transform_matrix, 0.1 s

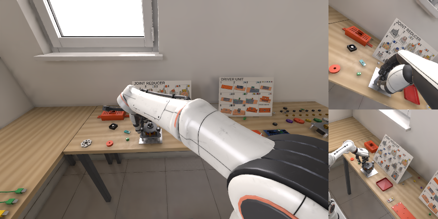R 554 267 116, 1 3 -100, 100 -7 1, 22, tips 21 46 177, 34 86 178, 12 93 183, -14 57 94, -30 55 84. Base. Camera 30 154 586, 83 -4 -56, -5 -100 0
matrix: 0.067 0.998 0.010 0.554 0.997 -0.068 0.031 0.267 0.032 0.008 -0.999 0.116; gripper: 0.022; thumb: 0.021 0.046 0.177; index: 0.034 0.086 0.178; middle: 0.012 0.093 0.183; ring: -0.014 0.057 0.094; little: -0.030 0.055 0.084
base: 0.000 0.000 0.000

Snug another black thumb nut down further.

matrix: 0.397 0.918 0.007 0.552 0.918 -0.397 0.010 0.262 0.012 0.002 -1.000 0.112; gripper: 0.007; thumb: 0.021 0.046 0.176; middle: 0.009 0.076 0.178; ring: -0.014 0.057 0.093
